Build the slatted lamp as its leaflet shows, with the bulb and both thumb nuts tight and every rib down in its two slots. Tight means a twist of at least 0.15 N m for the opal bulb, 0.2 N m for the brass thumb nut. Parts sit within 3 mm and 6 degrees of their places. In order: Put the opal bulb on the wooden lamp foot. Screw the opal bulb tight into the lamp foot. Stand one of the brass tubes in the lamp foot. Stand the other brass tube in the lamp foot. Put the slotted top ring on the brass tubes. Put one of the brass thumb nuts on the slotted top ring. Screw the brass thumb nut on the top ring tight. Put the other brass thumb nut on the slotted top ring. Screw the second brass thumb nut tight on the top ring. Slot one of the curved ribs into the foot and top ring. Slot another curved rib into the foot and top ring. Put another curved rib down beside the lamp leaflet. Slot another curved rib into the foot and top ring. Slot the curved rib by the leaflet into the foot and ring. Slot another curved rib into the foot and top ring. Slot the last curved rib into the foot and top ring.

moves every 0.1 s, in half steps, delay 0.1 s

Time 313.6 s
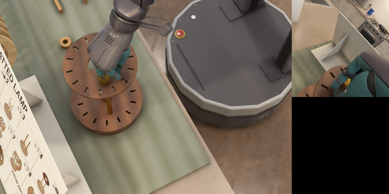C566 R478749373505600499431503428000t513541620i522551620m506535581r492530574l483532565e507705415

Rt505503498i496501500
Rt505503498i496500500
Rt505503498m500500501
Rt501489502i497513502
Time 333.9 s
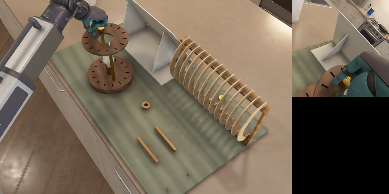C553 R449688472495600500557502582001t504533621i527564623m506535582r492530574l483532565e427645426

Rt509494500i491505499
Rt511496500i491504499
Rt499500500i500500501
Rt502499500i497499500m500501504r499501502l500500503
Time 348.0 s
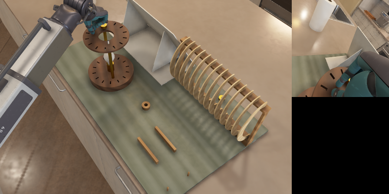C553 R448688473495600501526501597000t516541623i516562622m506537587r491532579l482532570e435645424

Ri499502500
Ri500501500
Ri500498500
hold
Rt499501499i500501500
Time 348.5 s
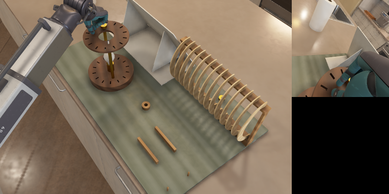C553 R448688473495600501526501597000t516541623i516561622m506537587r491532579l482532570e435645424

Ri500499500
Ri500496499
Rt500501499
Ri501496499
hold
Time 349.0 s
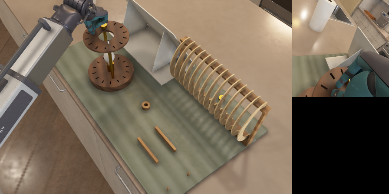C553 R448688473495600501526501597000t516540622i517557621m506536587r491532579l482532570e435645424

Rt499500500
hold
Ri500501500
hold
Rt500505498
Rt502519492i502487496m500499497r500499496l500500498
Rt500503500i498509502m501500500r500500499l500500501
Rt499502501i498509502m500500501
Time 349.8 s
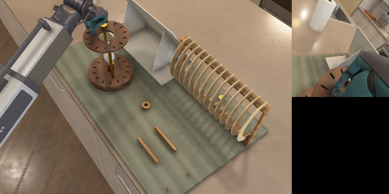C553 R448688473495600501526501597000t516543621i517554620m506537586r491531577l482532569e435645424

Rt499501501i499506501
Ri500497500m500499500
Ri500499500
Ri499502500
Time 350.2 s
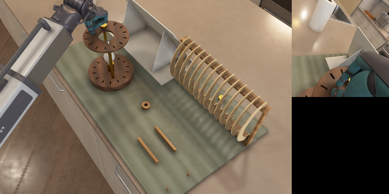C553 R448688473495600501526501597000t516541623i516560622m506537587r491532578l482532570e435645424

Ri500501500
Ri501496499
Ri500501500
Ri499503501
hold
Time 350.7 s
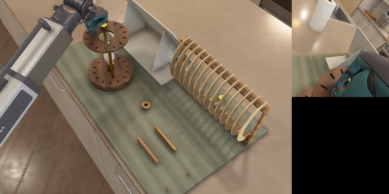C553 R448688473495600501526501597000t516541623i516560622m506537587r491532578l482532570e435645424

hold
Ri500498500
Ri501496499
Ri501495499
hold
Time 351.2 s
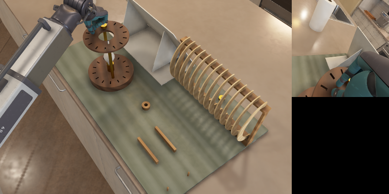C553 R448688473495600501526501597000t516541623i516559622m506537587r491532578l482532570e435645424

Ri499504501
hold
Ri499503501
Ri500498500
Ri501496499
Ri501495499
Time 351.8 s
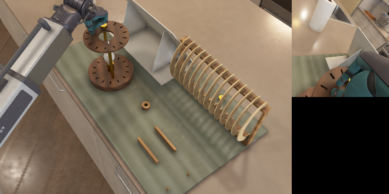C553 R448688473495600501526501597000t516541623i516562622m506537587r491532578l482532570e435645424

hold
Ri499504501
hold
Ri500501500
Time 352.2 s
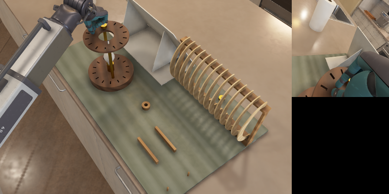C553 R448688473495600501526501597000t516541623i516562622m506537587r491532578l482532570e435645424

Ri500496499
Ri500497499
Ri499503501
Ri499505501
hold
Ri500499500
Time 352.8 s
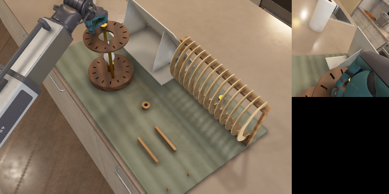C553 R448688473495600501526501597000t516541623i516564622m506537587r491532578l482532570e435645424

R502500498498502500500i501496499
R502500498498504500500i501495499
R502500500500506500500
R504500500500508500500i499504501
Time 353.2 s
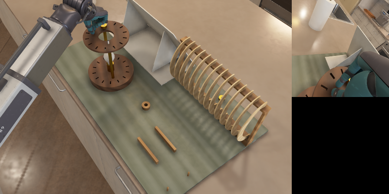C553 R448688473495600500528501596000t516541623i517559621m506537587r491532578l482532570e434645425

R504500498500508500500
R502500498500508500500i499503501
R502500498500508500500i500498500
R502500500500508500500i501496499
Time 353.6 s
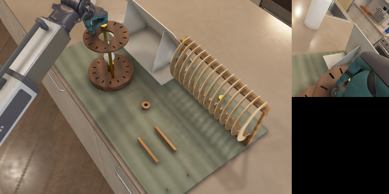C553 R448688473495600500534501594000t516541623i516562622m506537587r491532578l482532570e433645425

R504500500500508500500i501495499
R504500498500508500500
R502500498500508500500i499504501
R502500500500508500500i499504501
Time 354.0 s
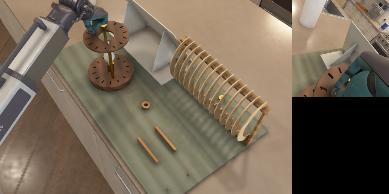C553 R449688473495600500540501592000t516541623i516559622m506537587r491532578l482532570e431645425

R502500500500508500500i500501500
R502500498498508500500i501496499
R502500498498508500500i500497499
R502500500500508500500i499504501
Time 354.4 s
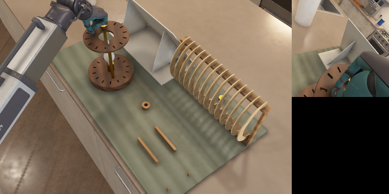C553 R448688473496600500546502589000t516541623i516558621m506537587r491532578l482532570e430645426

R502500500500508500500i499506501
R502500498500508500500
R504500498500508500500i500499500
R504500500500508500500i501496499
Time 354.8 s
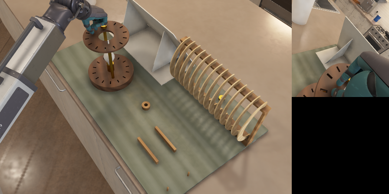C553 R448688473496600500550502587000t516541623i516564622m506537587r491532578l482532570e429645426

R502500500500508500500i501495499
R502500498500508500500
R502500498500508502500i499504501
R502500500500508502500
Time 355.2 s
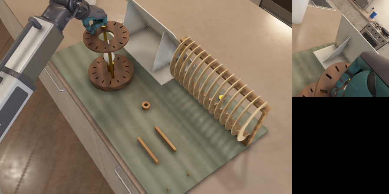C553 R448688473495600501555502583000t516541623i516560622m506537587r491532578l482532570e428645426

R502500500498508500500i499503501
R502500500498508500500i500498500
R502500498500508500500i501496499
R504500498i501495499
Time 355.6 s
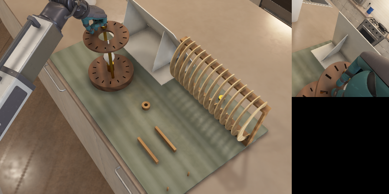C553 R448688473495600500560503580000t516541623i516561622m506537587r491532578l482532570e426644427

R504500498500502500500
R504500500i499504501
R502500500
Ri499503501
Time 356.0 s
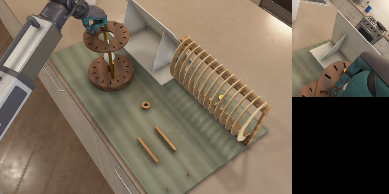C553 R448688473495600500561503579000t516541623i516563622m506537587r491532578l482532570e426644427

Rt499492499i500499500
Rt499487498i500502500
Rt499485499i499506501
Rt499487500i499510501
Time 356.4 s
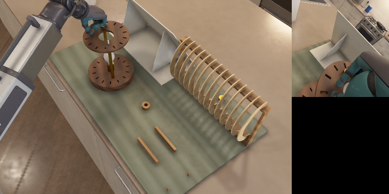C553 R448688473495600500561503579008t515528622i515566623m506536587r491532578l482532570e426645427

Rt500489500i500511500
Rt500492500i500509500
Ri500505500
hold
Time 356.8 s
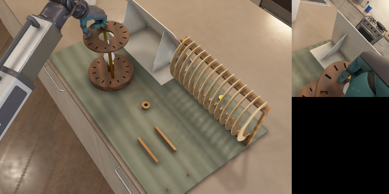C553 R448688473495600500561503579021t515520622i515576623m506536587r491532578l482532570e426645427

hold
hold
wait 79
R502500498502486500500
R504500498502472500500
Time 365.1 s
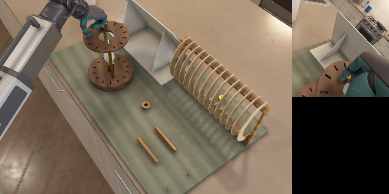C553 R448688473495600500560503580022t515519622i515576623m506536587r491532578l482532570e427645427

R504500498502466500500
R504498500502466500500
R504500500502466500500
R502500500502466500500
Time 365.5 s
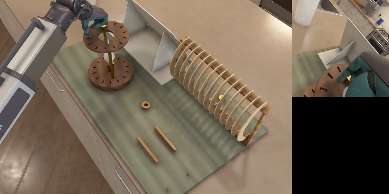C553 R449688473496600500536501593022t515519622i515576623m506536587r491532578l482532570e432645425

R502500498502468502500
R504498498502468502500
R502498500502466500500
R502500498502466500500
